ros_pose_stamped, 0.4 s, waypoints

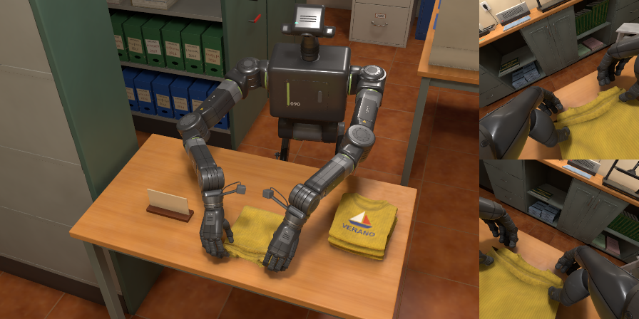R 700 -168 34, -8 31 -95, 99 -12 -12, 38, tips 15 20 125, 21 73 126, 4 73 126, -12 74 122, -28 75 110. L 717 -29 36, -17 -27 -95, -97 19 12, 38, tips 15 -21 124, 21 -73 125, 4 -73 125, -12 -74 121, -28 -75 109. Base. Camera 1717 157 1260, -75 -20 -64, -22 98 -5
right_pose: {position: {x: 0.7005, y: -0.1676, z: 0.0342}, orientation: {x: -0.746, y: -0.647, z: -0.072, w: 0.144}}
right_gripper: {position: 0.0377}
right_thumb: {thumb_x: 0.0151, thumb_y: 0.0205, thumb_z: 0.1246}
right_index: {index_x: 0.0211, index_y: 0.0733, index_z: 0.1257}
right_middle: {middle_x: 0.0036, middle_y: 0.0731, middle_z: 0.1256}
right_ring: {ring_x: -0.0124, ring_y: 0.0740, ring_z: 0.1218}
right_little: {little_x: -0.0277, little_y: 0.0754, little_z: 0.1096}
left_pose: {position: {x: 0.7170, y: -0.0288, z: 0.0360}, orientation: {x: 0.633, y: -0.757, z: 0.049, w: 0.154}}
left_gripper: {position: 0.0376}
left_thumb: {thumb_x: 0.0148, thumb_y: -0.0207, thumb_z: 0.1242}
left_index: {index_x: 0.0209, index_y: -0.0734, index_z: 0.1251}
left_middle: {middle_x: 0.0039, middle_y: -0.0732, middle_z: 0.1252}
left_ring: {ring_x: -0.0123, ring_y: -0.0738, ring_z: 0.1215}
left_little: {little_x: -0.0278, little_y: -0.0754, little_z: 0.1094}
base: {forward: 0.0000, left: 0.0000, turn_left: 0.000}

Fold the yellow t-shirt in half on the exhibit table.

right_pose: {position: {x: 0.7004, y: -0.1681, z: 0.0215}, orientation: {x: -0.746, y: -0.647, z: -0.072, w: 0.144}}
right_gripper: {position: 0.0378}
right_thumb: {thumb_x: 0.0153, thumb_y: 0.0202, thumb_z: 0.1246}
right_index: {index_x: 0.0211, index_y: 0.0732, index_z: 0.1259}
right_ring: {ring_x: -0.0124, ring_y: 0.0735, ring_z: 0.1218}
right_little: {little_x: -0.0277, little_y: 0.0755, little_z: 0.1096}
left_pose: {position: {x: 0.7165, y: -0.0289, z: 0.0237}, orientation: {x: 0.633, y: -0.757, z: 0.049, w: 0.155}}
left_gripper: {position: 0.0381}
left_thumb: {thumb_x: 0.0149, thumb_y: -0.0199, thumb_z: 0.1242}
left_index: {index_x: 0.0209, index_y: -0.0735, index_z: 0.1251}
left_middle: {middle_x: 0.0039, middle_y: -0.0738, middle_z: 0.1252}
left_ring: {ring_x: -0.0123, ring_y: -0.0739, ring_z: 0.1214}
left_little: {little_x: -0.0278, little_y: -0.0756, little_z: 0.1094}
